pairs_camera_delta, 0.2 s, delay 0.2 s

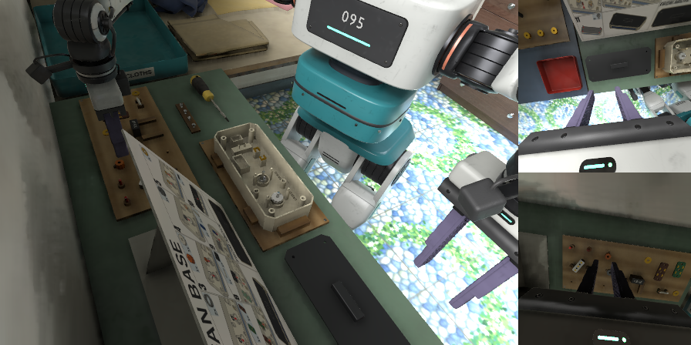R -291 -58 707, -8 67 74, -47 -68 56, 30. L 237 135 439, -9 67 74, -47 -68 56, 50. Base. Camera 583, 9 -67 -74

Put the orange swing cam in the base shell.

R: position x=-15 y=+18 z=+24 rotation rx=+0.0 ry=-0.2 rz=+0.3 | L: position x=+0 y=+0 z=+0
